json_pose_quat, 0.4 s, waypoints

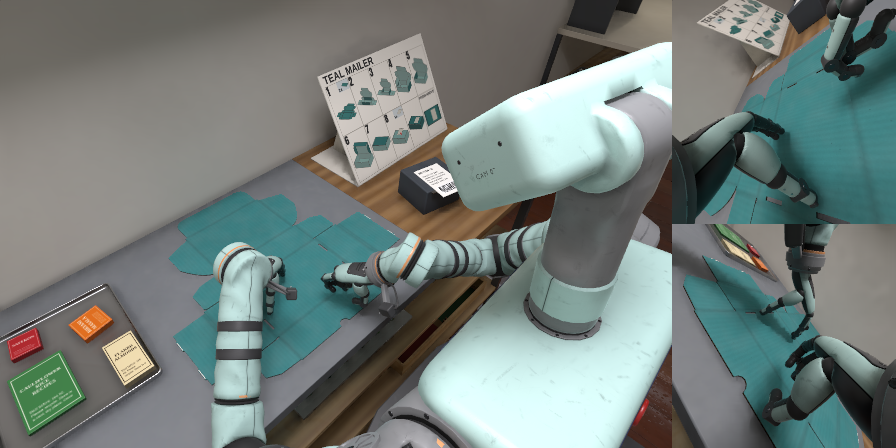R 383 -43 885, 13 5 -99, 94 30 14, 22, tips 13 16 90, 14 64 91, 5 36 63. L 499 39 875, 0 -1 -100, -62 78 -1, 81, tips 13 9 104, 18 -87 105, 3 -88 106. Base. Camera 20 332 1575, 52 -51 -68, -70 -72 0
{"right": {"position": [0.383, -0.043, 0.885], "rotation": [0.040, 0.590, 0.804, 0.057], "gripper": 0.022, "thumb": [0.013, 0.016, 0.090], "index": [0.014, 0.064, 0.091], "middle": [0.005, 0.036, 0.063]}, "left": {"position": [0.499, 0.039, 0.875], "rotation": [0.001, 0.331, -0.944, 0.005], "gripper": 0.081, "thumb": [0.013, 0.009, 0.104], "index": [0.018, -0.087, 0.105], "middle": [0.003, -0.088, 0.106]}, "base": [0.000, 0.000, 0.000]}

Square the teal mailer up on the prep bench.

{"right": {"position": [0.383, -0.043, 0.884], "thumb": [0.013, 0.015, 0.090], "index": [0.013, 0.064, 0.091], "middle": [0.005, 0.037, 0.062]}, "left": {"position": [0.490, 0.037, 0.868], "rotation": [-0.003, 0.303, -0.953, 0.010], "thumb": [0.013, 0.011, 0.104], "index": [0.018, -0.089, 0.104], "middle": [0.004, -0.090, 0.105]}}
